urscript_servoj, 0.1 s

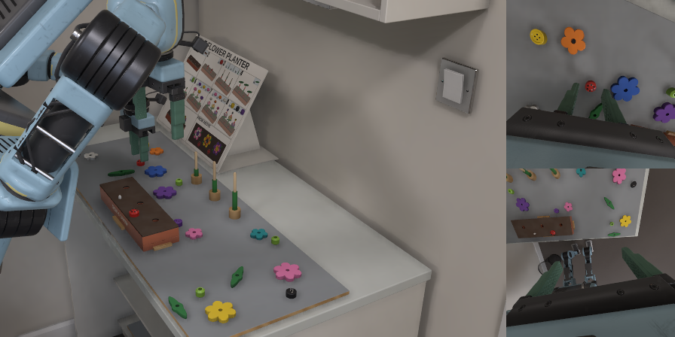R joints 15 141 47 114 -38 86 -129, 375 -214 336, 0 0 -100, 0 -100 0, 110. L joints 123 38 -100 81 93 -82 38, 598 247 42, 0 0 -100, -8 -100 0, 42. Torso joints 355. Base. Camera -214 -1161 784, 59 68 -44, 76 -65 1
servoj([0.2539, 2.4620, 0.8286, 1.9931, -0.6629, 1.4980, -2.2430]) # right
rq_move(0) # right
servoj([2.1481, 0.6592, -1.7462, 1.4143, 1.6275, -1.4239, 0.6643]) # left
rq_move(158) # left
set_torso([0.355])
set_base([0.000, 0.000, 0.0000])

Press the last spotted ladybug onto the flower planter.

servoj([2.1248, 0.6531, -1.7486, 1.4077, 1.6125, -1.4044, 0.6664]) # left
